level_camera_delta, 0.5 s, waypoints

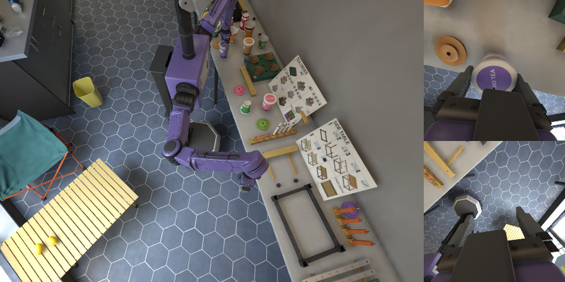R 140 833 194, 0 100 0, -17 0 -99, 94. L 103 1150 1390, 0 100 0, 34 0 -94, 91. Base. Camera 1264, 0 91 41, 100 0 0

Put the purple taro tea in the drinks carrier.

R500500500 L500463501500500500492 B500500500
